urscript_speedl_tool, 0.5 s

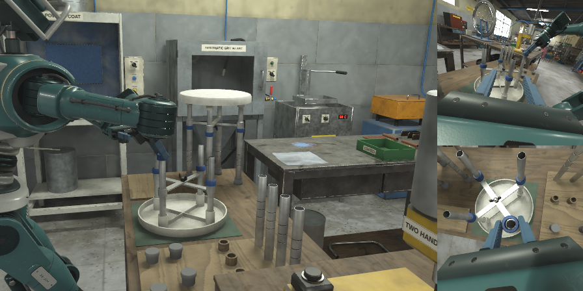R -175 343 1215, 43 85 30, 57 0 -82, 34. L -323 357 1513, 68 0 -73, -73 0 -68, 56. Base. Camera 607, 1 25 97, 100 -2 0

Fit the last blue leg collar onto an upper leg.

speedl(in_tool([-0.006, 0.000, 0.010, 0.00, 0.00, 0.00]), a=5) # right
rq_move(255) # right
speedl(in_tool([0.000, 0.000, 0.000, 0.00, 0.00, 0.00]), a=5) # left
rq_move(126) # left
set_base([0.000, 0.000, 0.000])
